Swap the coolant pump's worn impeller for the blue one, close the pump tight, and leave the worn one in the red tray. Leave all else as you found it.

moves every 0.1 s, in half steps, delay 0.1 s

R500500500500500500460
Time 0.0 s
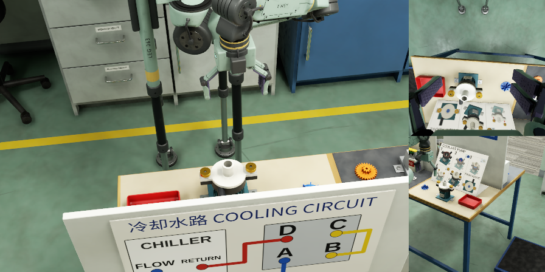C547 R507720489500600500599500516120e561698549

R503502490500502500460e497492501
R509506473500506500460e492482503
R514510449500514500460e489486486
R517512428500522500460e487502458
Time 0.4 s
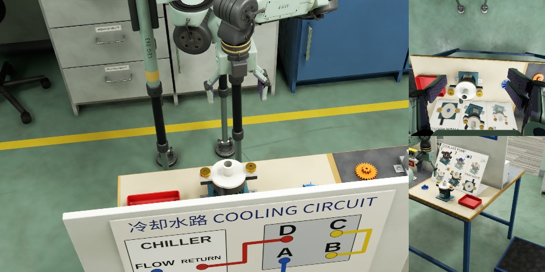C547 R508721485500600500599500513104e561696549

R519514416500528500460e487516440
R521518412498528499460e483520438
R520516418498526499460
R516512430498524499468
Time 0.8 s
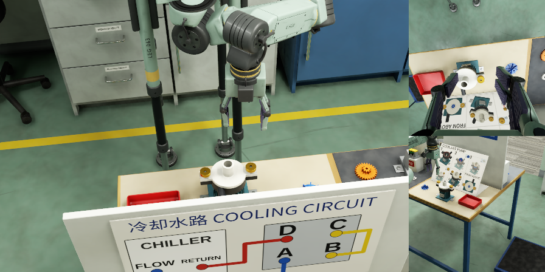C547 R512724468500600501600500494067e558698538

R512508448498518499500
R509506464
R505504480498504499500
R502502492
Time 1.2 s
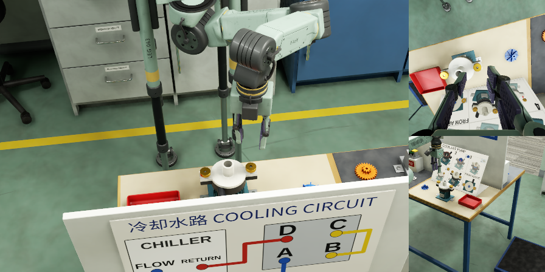C547 R515725458500600501599500484040e555701530

hold
hold
R500502500
R499520497
R499542497
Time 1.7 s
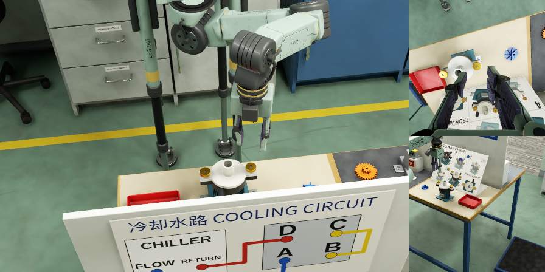C547 R515726457500600500599500483040e554701530

R502566496e515528505
R503580495e515512519
R502570496e512504517
R500554500e510510512
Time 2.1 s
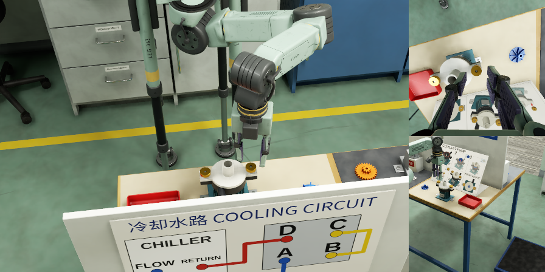C547 R515740456500600500599500483040e557705531

R497536501
R499524502
R499510502
hold
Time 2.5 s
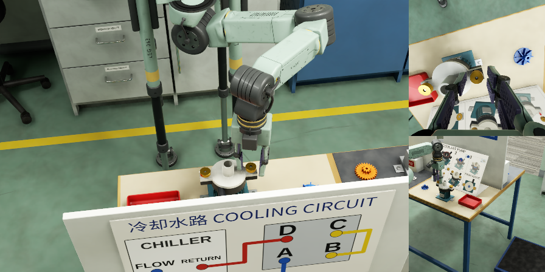C547 R515747457500600500599500483040e558707532

hold
R500500500500500500474
hold
hold
hold
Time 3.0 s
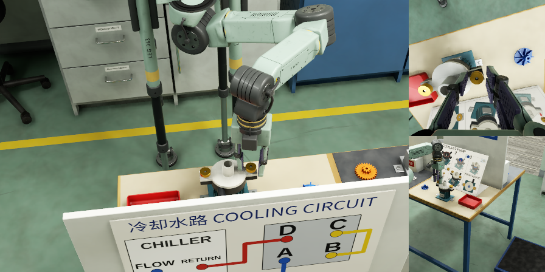C547 R514747457500600500599500483033e559707533

hold
hold
hold
hold
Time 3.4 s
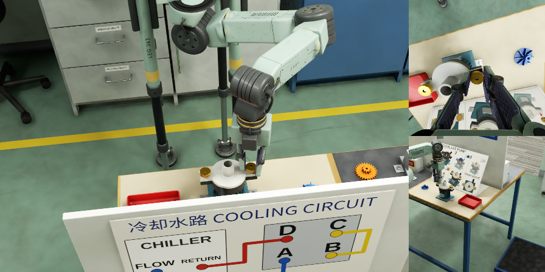C547 R514747457500600500599500483025e559707533

R500500500500498500500
R500500500500490500500
R500500500500474500500
R500500500500440500500
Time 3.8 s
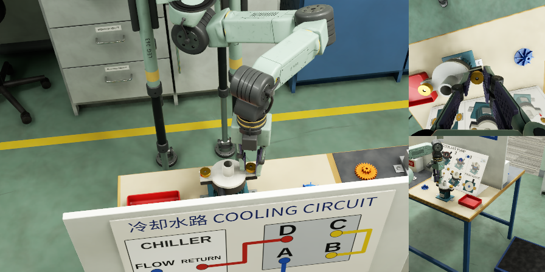C547 R514747457500600500599500485024e559707533

R500500500500410500500
R500500500500394500500
R501500498500390500500
R501502498500390500500
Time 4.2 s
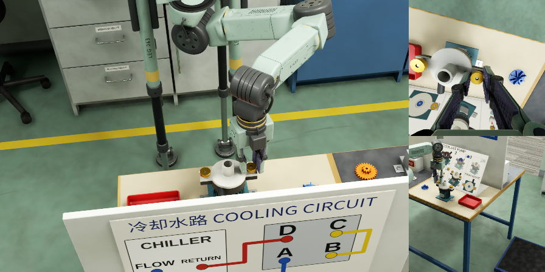C547 R514747457500600500591500541024e558703534

R501502498500390500500e496486505
R501502498500390500500
R500502500500390500500e500500500
R500502500500390500500e501504498
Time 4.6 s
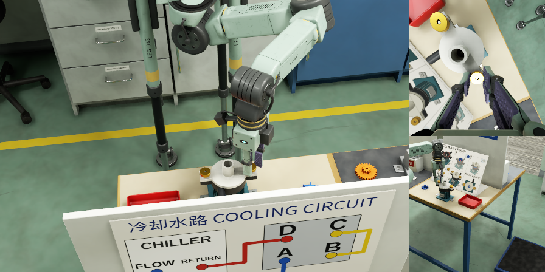C547 R514747456500600500535500594024e556698535

R500502500500390500500e500498500
R500502500500390500500e501502498
R500502500500390500500
R500502500500390500500e501506498
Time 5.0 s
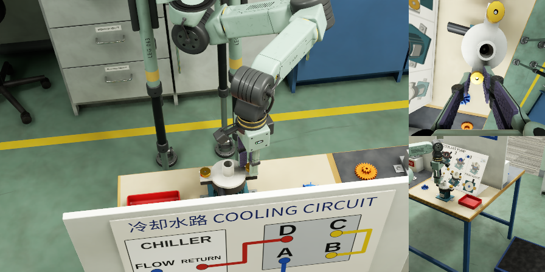C547 R514747456500600500458500591024e557698535

R500502500500390500500
R500502500500390500500e501504498
R500502500500390500500e501504498
R500502500500392500500e500500500
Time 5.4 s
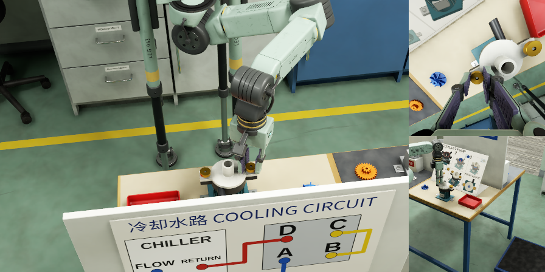C547 R514747456500600500406500533024e556698536

R500502500500392500500e501502498
R500502500500390500500
R500502500500390500500e501504498
R500502500500388500500e500502500
